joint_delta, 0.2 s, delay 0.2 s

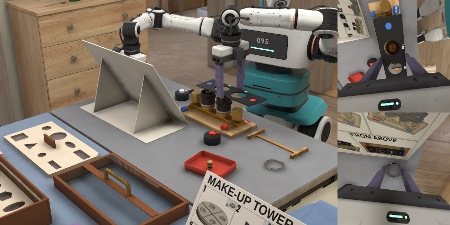R joints 115 76 -108 101 97 -95 38, 415 -432 13, 0 0 -100, -23 -97 0, 59. L joints 123 15 -102 83 121 -92 -40, 453 43 132, 0 1 -100, -97 25 0, 83. Torso joints 205. Base. Camera 1863 887 791, -72 -57 -41, -61 79 -3

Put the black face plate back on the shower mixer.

R501500501500501499500490 L486406507466505533561490 B500500500
